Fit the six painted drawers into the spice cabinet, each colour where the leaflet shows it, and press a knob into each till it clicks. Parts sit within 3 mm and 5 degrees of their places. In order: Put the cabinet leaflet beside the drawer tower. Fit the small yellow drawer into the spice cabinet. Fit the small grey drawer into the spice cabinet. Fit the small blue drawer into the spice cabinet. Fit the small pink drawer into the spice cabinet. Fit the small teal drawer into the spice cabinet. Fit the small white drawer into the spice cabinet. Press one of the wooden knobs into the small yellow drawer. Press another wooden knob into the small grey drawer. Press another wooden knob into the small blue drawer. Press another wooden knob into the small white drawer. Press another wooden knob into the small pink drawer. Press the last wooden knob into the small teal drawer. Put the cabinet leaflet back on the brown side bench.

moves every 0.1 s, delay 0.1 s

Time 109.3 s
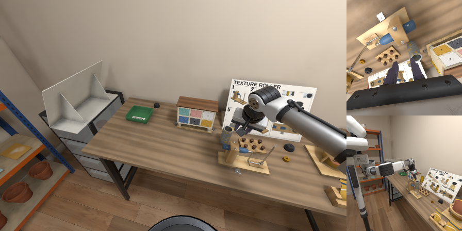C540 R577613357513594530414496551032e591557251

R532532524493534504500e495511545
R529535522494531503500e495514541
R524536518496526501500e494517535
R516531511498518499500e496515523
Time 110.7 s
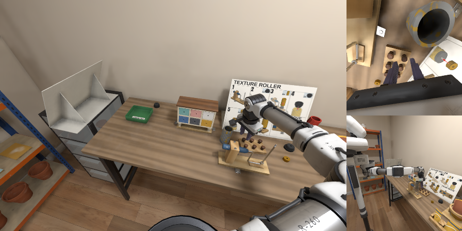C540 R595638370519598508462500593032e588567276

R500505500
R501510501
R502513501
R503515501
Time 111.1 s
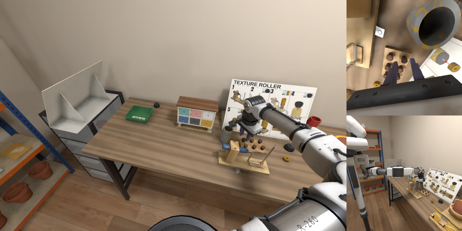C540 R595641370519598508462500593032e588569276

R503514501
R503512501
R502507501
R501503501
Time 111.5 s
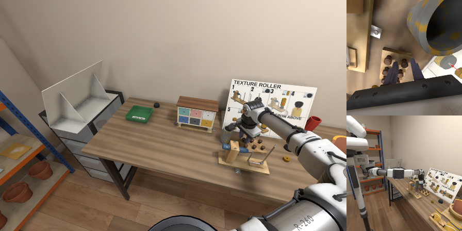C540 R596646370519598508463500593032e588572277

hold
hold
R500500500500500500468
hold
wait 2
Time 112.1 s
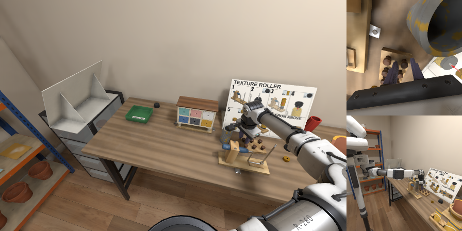C540 R596646371519598508462500593031e588572277

hold
hold
R500499500
R500494501
R499487501e499490501
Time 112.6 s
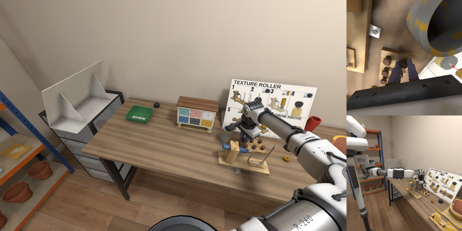C540 R596646371519598508462500593018e588572277

R499478501e498485501
R499473501
R500481500
hold
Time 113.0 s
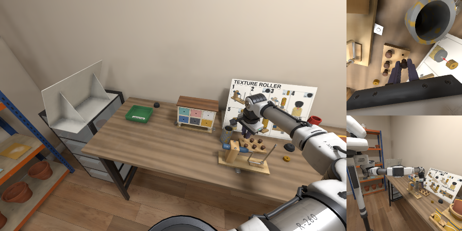C540 R596636371519598508462500593018e588566277

hold
hold
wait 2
R497498500500495499500
R493493500501489498500
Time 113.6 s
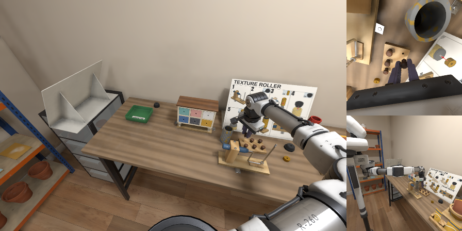C540 R596636371519598508462500593018e588566277

R488480499502479497500
R484466498503471495500e503481480
R480456497504464493500e502475477
R477454497504461491500e501476476
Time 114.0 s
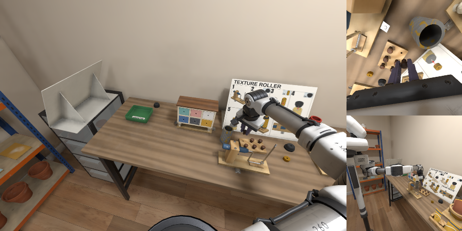C540 R591629371520597516439500579018e589562272

R473459499503460488500e500480479
R470464501503460486500e499483483
R467474503503460484500e498487486
R464483504503460482500e498491490
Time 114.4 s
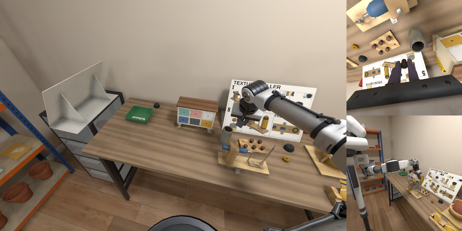C540 R579611370522591535405513527018e588553261

R462492506503460480500e498493495
R461499507503461478500e499494499
R460509508503462476500e503510505
R460516508503464475500e504516510
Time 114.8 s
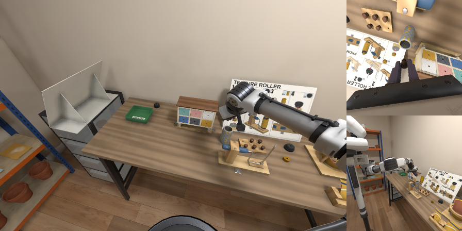C540 R563608372524582552413542475018e588552261

R461522507503466474500
R463524506503467472500
R465527505502468470500
R469528505502470468500
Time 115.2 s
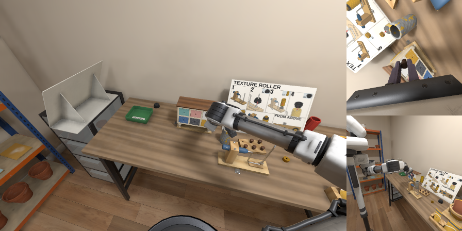C540 R548617375524570567456570443018e588555268

R474529504502471467500
R478528503503472465500e491501528
R483527501503474463500e489500528
R488524500503475462500e490503526
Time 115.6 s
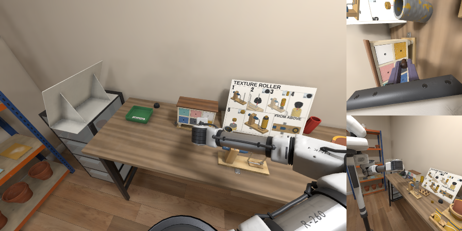C540 R537629377524555580519578440018e584556280

R496520499502477461500e496512517
R503514498502479459500e501516509
R511508499503482458500e504516501
R516501501503484458500e505511495
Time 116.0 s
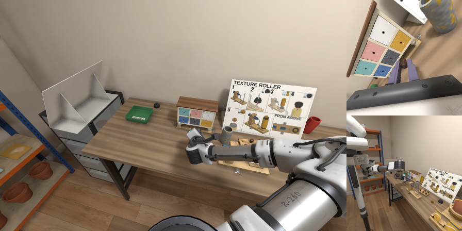C540 R536636376524541588569557455018e583559284

R520495504502486460500e507510489
R520492508502489465500e508510487
R514494511502493477500e504508493
R507498511501497489500e500504501
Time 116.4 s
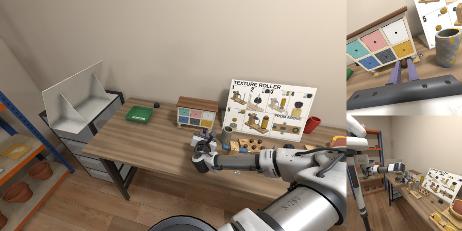C540 R543635378524524594596510474018e585564281

R502499509
R501499506
hold
hold
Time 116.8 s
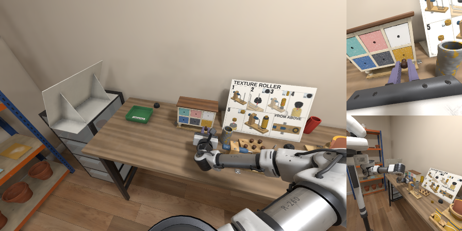C540 R545634382523520595597500476018e585565282

hold
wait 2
R501500501
R501499503
R501499505
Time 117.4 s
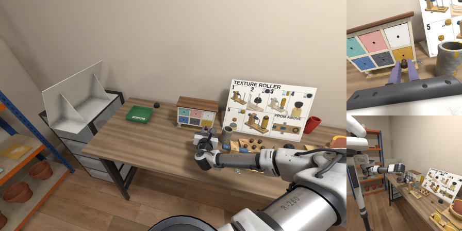C540 R545634382523521595597501476018e585565282

R501499505
R500500504
R500500503
hold
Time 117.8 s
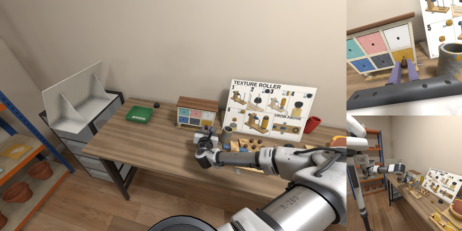C540 R546634384523520595597501476018e585565283

hold
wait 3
R501500502500501500500
R501500503
R501501504
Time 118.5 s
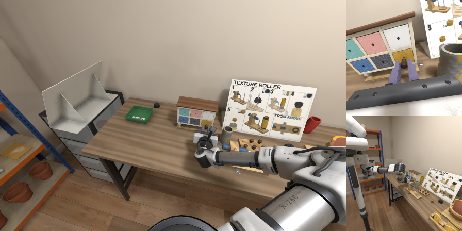C540 R546634384524521595597501476018e585565283

R501501504
R501500504
R501500503
R501500503
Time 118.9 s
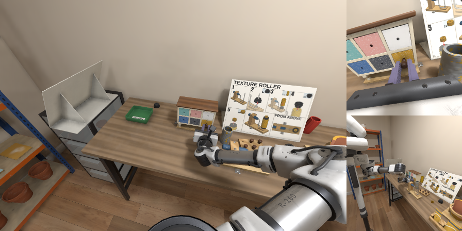C540 R546634386524521595597501475018e584565284

hold
R501500502
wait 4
R502500503
R503500506
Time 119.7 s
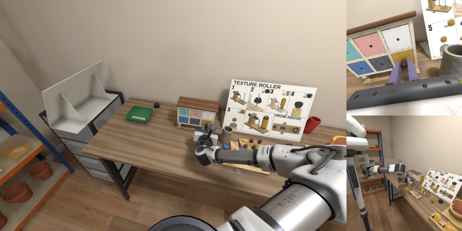C540 R546634387524521595597501476018e584565284

R503500507
R503500508
hold
R502500505
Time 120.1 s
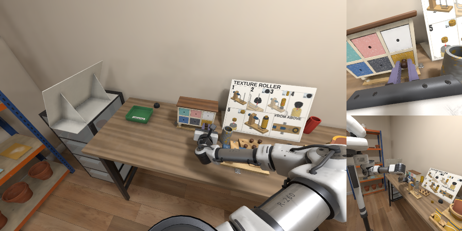C540 R547634388524521595597501476018e584565285

R501500503
R501500500
R500500497
R499499495
hold
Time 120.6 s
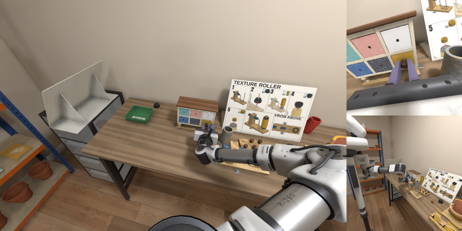C540 R547634387524521595597501475018e584565284

R500500498
hold
hold
hold
R501500503
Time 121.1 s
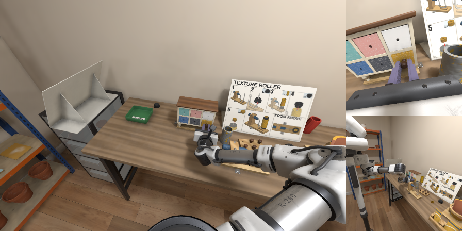C540 R547634387524521595597501475018e585565284

R501500506
hold
R500500501500500500515
hold
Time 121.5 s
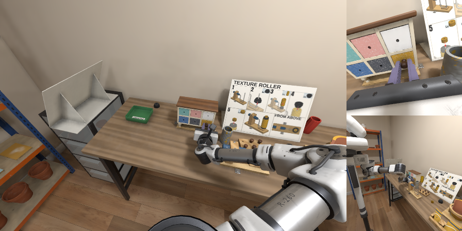C540 R547634388524521595597501475018e584565285

hold
hold
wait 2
R499500496
R497501490499500500500
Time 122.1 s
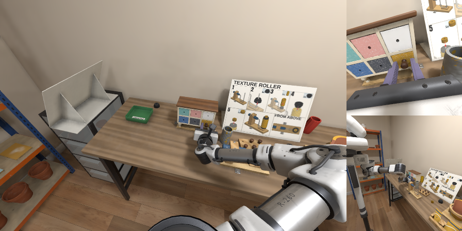C540 R547634388524521595597501475033e584565285

R494502480497501501500
R492505474493502502500
R490512475484505504500e499487496
R491515480476507507500e497484499
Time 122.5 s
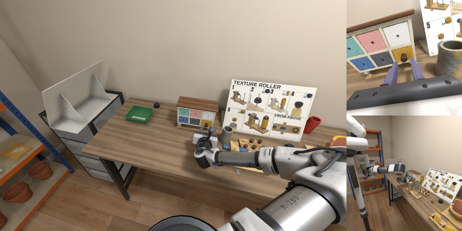C540 R544636379525528593596501473033e585562282

R498505487472508509500e497476493
R508490493472507510500e494463488
R518477496473507511500e494461481
R525467497474507511500e497468477
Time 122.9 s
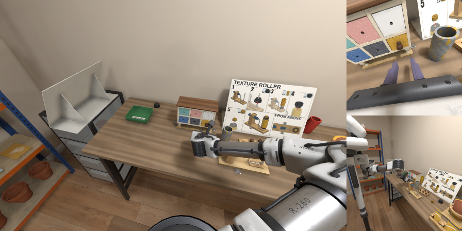C540 R544637375529559575593500464033e584554279

R532463496476508511500e503485476
R537462495477507512500e508504480
R543468493477507513500e510518487
R547474491476506513500e506515497
